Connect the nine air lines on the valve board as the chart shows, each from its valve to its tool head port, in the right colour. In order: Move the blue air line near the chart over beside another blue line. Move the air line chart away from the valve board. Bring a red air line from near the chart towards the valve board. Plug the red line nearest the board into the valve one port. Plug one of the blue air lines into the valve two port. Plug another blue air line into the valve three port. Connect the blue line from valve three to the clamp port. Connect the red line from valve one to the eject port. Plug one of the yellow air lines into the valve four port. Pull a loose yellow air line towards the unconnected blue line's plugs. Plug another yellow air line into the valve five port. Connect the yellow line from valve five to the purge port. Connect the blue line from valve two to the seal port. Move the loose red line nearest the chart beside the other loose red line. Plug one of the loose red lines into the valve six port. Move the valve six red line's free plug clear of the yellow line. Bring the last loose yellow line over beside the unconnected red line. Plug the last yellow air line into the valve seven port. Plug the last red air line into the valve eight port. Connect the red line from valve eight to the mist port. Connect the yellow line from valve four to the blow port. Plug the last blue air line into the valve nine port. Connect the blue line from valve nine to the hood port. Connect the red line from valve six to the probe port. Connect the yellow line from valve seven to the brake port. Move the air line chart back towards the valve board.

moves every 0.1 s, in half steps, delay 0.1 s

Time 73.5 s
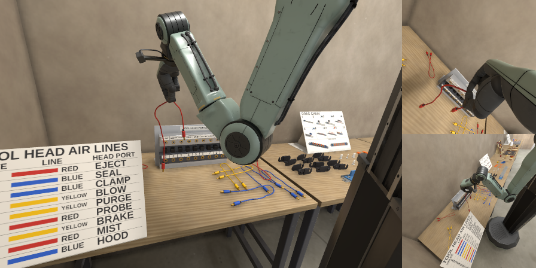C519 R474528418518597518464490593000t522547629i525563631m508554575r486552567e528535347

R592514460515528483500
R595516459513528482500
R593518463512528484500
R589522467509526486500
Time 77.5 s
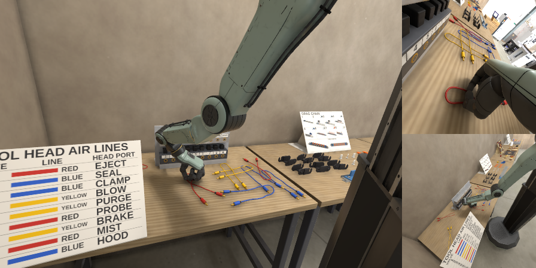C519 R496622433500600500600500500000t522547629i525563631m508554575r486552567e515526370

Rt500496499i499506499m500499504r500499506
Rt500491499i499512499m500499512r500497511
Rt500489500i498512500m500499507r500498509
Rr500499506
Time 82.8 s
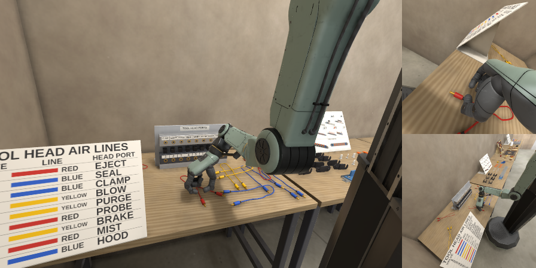C519 R505613401504599485404500472009t522536629i523577631m508553589r487549580e546538340

R504512495499500497500
R510524489499498497500
R510530489500496500500
R508530493
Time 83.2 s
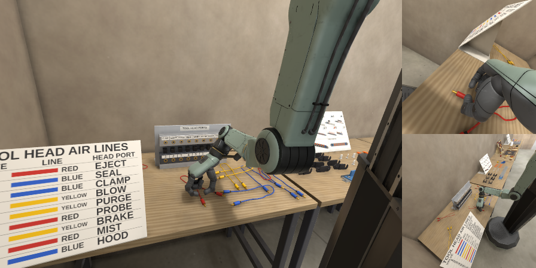C519 R506616399505599485404501471009t522536629i523577631m508553589r487549580e546538341

R506530496
R503526499
R500514500
hold
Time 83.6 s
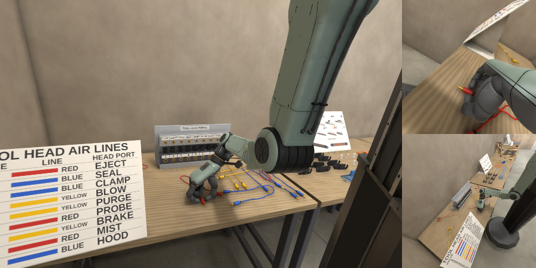C519 R507623398505599485405500470009t522536629i523577631m508553589r487549580e546538342

hold
Rt500503500i500496500
Rt500504500i501495500
Ri501495500
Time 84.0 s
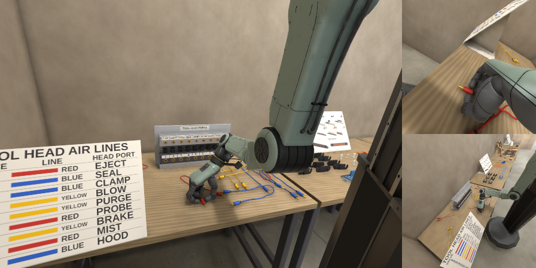C519 R507623398505599485405500470009t522537629i523576631m508553589r487549580e546538342

Ri501495500
Rt500501500i500495500
Rt500501500i500495500
Rt500499499i500499499
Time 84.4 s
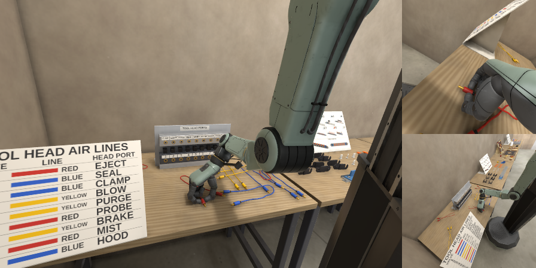C519 R507623398505599485405500470002t522540629i524570631m508553590r487549580e546538342

Rt501502498i501498498m500500498r500500498
Rt501504497i501496497m500499496r500500496
Rt501505498
R499496502t500506498i500495498m500500496r500500496
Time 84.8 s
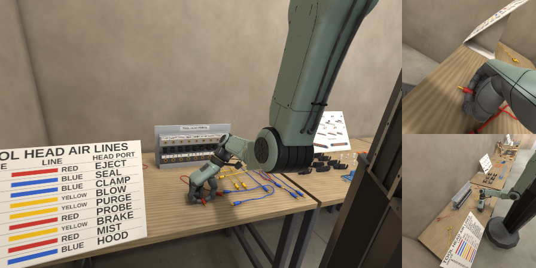C519 R507623398505599485405500470001t522540628i525569630m508552588r487549578e546538342

R499490502m500500496r500500497
R500484500i501495498m500500496r500500497
R501478498t501505499m500500496r500501497
R500474500i501494498m500500496r500501497
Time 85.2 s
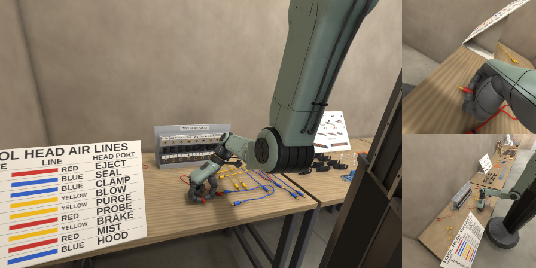C519 R507621398505599485405500470000t522541628i524568630m508552583r487549574e546538341

R500470500
R500470500m500500497r500501497
R500476500
R500484500m500501498r500501497
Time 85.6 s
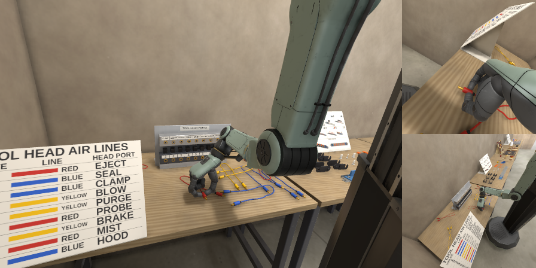C519 R507615398505599485405500470000t522541628i524568631m508552578r487550571e546538339

hold
hold
Rm500501499r500501499
hold
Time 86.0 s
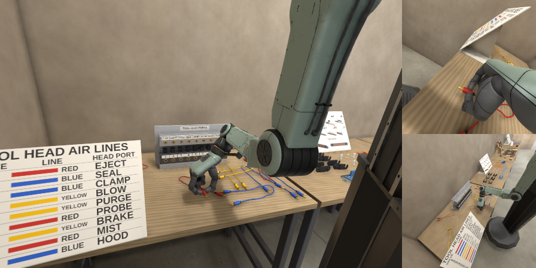C519 R507613398505599485405500470001t522541628i524568631m508553577r486551568e546538339

hold
hold
R489470499505516489500
R480438499510532478500
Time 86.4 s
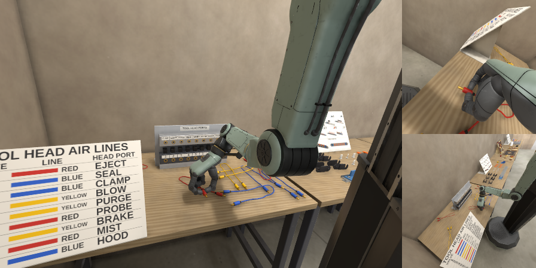C519 R507612399506599485404502471001t522541628i524568631m508554576r486552567e546538339

R476420499513538477500
R475410501513542477500
R478402505515544478500
R480398508519544478500
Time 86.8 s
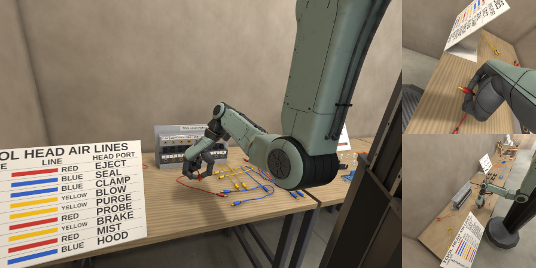C519 R502593399521597491402521503001t522541628i524568631m508554576r486552567e549538329

R484398510521546479500
R491398509526548479500
R501402507530548479500
R510408507532548480500
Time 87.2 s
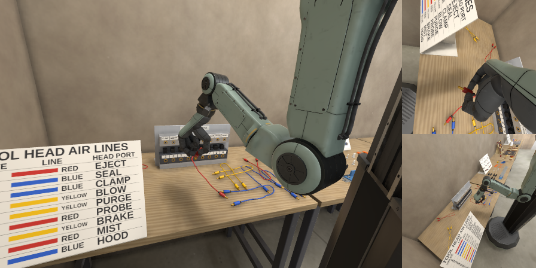C519 R500570401534594499415531541001t522541628i524568631m508554576r486552567e551538327

R517416506533546482500
R523424509536544484500
R524428509538542485500
R522426510540540486500
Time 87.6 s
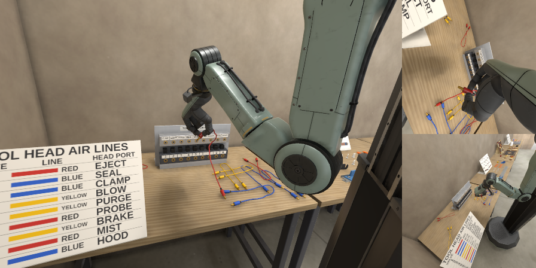C519 R505552403546588509439524576001t522541628i524568631m508554576r486552567e552538328

R517424510541538489500
R510420511544536492500
R503414512548534497500
R490414506547532503500
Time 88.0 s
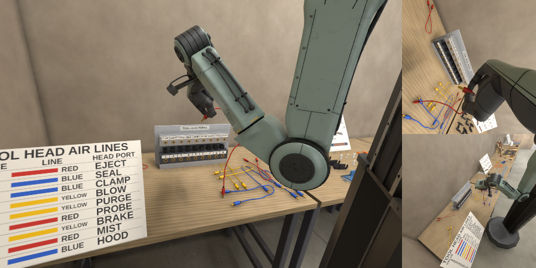C519 R509533406555581522465498594001t522541628i524568631m508554576r486552567e550538332

R480422499545526508500
R470438492538520514500
R466454484533516518500
R463472476529510523500
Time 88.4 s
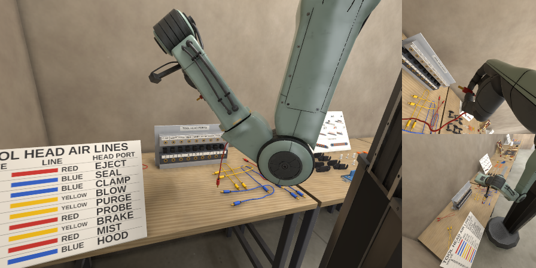C519 R504517406552577537485465592001t522541628i524568631m508554576r486552567e544538335

R460482472526506528500
R460492468520502532500
R460498463518498533500
R463504462515496534500
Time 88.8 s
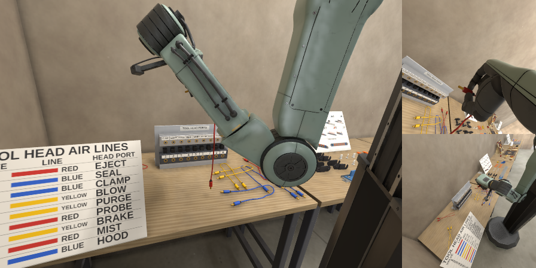C519 R494513400535579551499446584001t522541628i524568631m508554576r486552567e543538334

R466508464510496536500
R469512467507496537500
R474516472503498535500
R477520482497502534500
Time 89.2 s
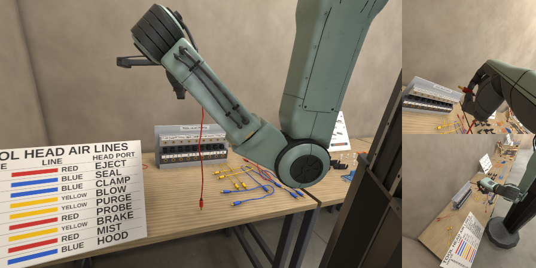C519 R486515392511581558513441580001t522541628i524568631m508554576r486552567e548538333

R480520495493504532500
R481520513490506531500
R480520528485510531500
R475524548483516527500
